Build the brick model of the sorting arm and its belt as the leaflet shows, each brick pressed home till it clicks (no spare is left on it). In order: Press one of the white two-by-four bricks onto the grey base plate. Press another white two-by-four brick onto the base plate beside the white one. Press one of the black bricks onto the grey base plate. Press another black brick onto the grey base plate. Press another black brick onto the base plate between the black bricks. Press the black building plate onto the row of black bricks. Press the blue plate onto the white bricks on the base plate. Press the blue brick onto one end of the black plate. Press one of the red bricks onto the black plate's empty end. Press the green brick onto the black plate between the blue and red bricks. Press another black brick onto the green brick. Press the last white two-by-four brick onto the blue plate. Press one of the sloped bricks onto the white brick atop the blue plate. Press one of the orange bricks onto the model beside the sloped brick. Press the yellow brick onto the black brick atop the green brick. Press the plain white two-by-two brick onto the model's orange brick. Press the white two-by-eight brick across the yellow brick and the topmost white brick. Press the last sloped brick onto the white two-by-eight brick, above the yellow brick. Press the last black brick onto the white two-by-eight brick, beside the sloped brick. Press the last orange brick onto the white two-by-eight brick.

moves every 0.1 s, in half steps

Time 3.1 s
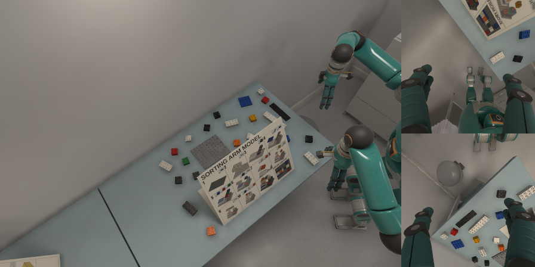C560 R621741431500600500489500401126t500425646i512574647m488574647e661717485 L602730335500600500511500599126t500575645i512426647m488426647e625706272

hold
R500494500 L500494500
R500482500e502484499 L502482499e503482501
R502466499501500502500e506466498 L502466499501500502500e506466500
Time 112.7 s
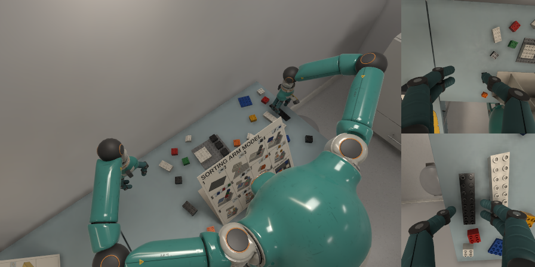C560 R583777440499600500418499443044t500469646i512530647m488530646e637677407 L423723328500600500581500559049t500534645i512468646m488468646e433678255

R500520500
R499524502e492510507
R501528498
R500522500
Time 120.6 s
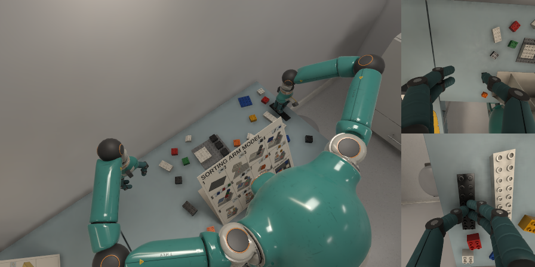C560 R583781440500600500418500443000t500493645i512505647m488506647e637680408 L423722328500600500581500559049t500534645i512468646m488468646e433677255

R500498500t500507497i500494497m500494498e490486500 Le504486498
R502492501t500509496i500493497m500493497
R502484501
R504488498
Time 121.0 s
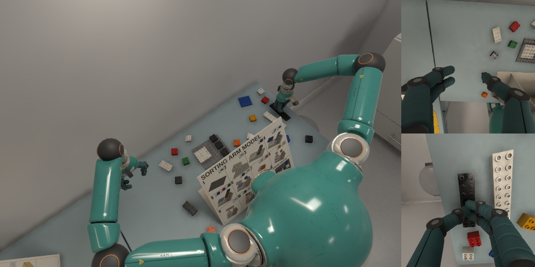C560 R584779440500600500418500443000t500496644i512503646m488504645e636678408 L423723328500600500581500559049t500534645i512468646m488468646e433676255

R499478502
R500482500
R502488501
R500494500
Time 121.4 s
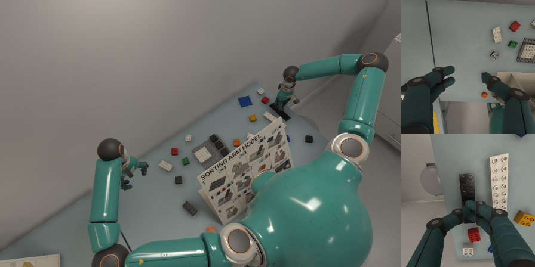C560 R584775440500600500418500443000t500496644i512503646m488503645e638677407 L423723328500600500581500559049t500534645i512468646m488468646e433676254

R499498502
hold
R500500500
Rt500505498m500496499
Rt500495503i500506503m500506503
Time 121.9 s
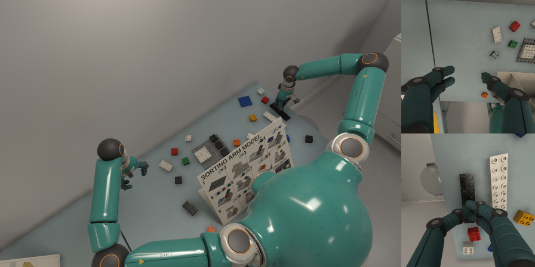C560 R584775440500600500418500443000t500496644i512503646m488504646e638677407 L423723328500600500581500559049t500534645i512468646m488468646e433676254

Rt500474508i500520506m500522507
Rt500447506i500547506m500547506
Rt500440500i500554502m500559500
Rt500456496i500552495m500549495
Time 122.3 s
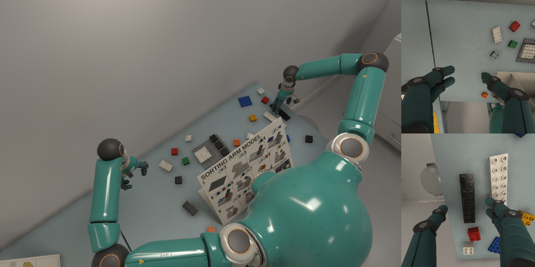C560 R584775440500600500418500443091t500442651i512550653m488552652e638677407 L423723328500600500581500559049t500534645i512468646m488468646e433676254

Rt500475494i500531494
Rt500488496i500517495m500514496
hold
Rt500502499i500499499m500498499
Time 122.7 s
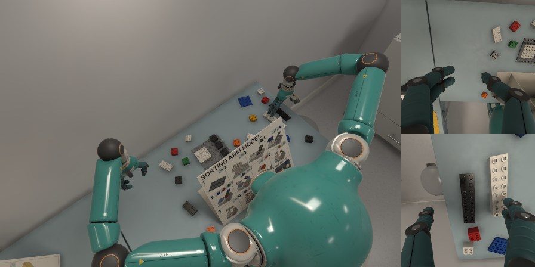C560 R584775440500600500418500443126t500426646i512572647m488573647e638677407 L423723328500600500581500559049t500534645i512468646m488468646e433676254

R500502500t500511499i500490499m500489499
Ri500489499
R500504500t500510499i500490499m500490499
R500504500t500508500i500489500m500489500
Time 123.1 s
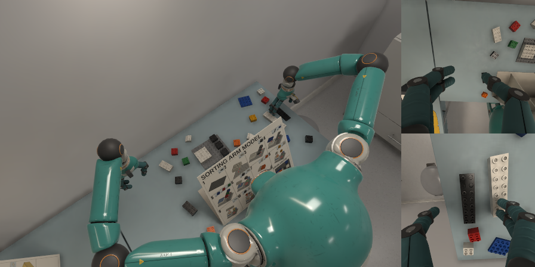C560 R584776440500600500418500443104t500438646i512560646m488560647e637677407 L423723328500600500581500559049t500534645i512468646m488468646e433676254

R500504500t500507500i500488500m500488500
Rt500506500i500487500m500488500
R500504500t500506500i500488498m500488498
Rt500507500i500488493m500488493
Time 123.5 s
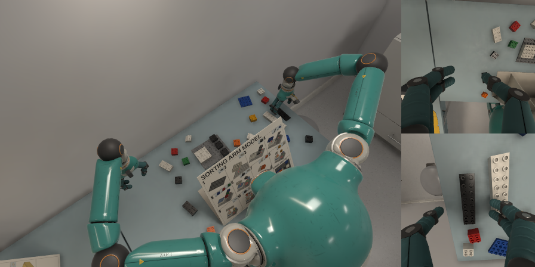C560 R584777440500600500418500443082t500446646i512545646m488545646e637677407 L423723328500600500581500559049t500534645i512468646m488468646e433676254

R500504500t500508499i500487487m500487487
Rt500508498i500488486m500488486
Rt500509495i500491491m500491491
Rt500509492i500497496m500497496
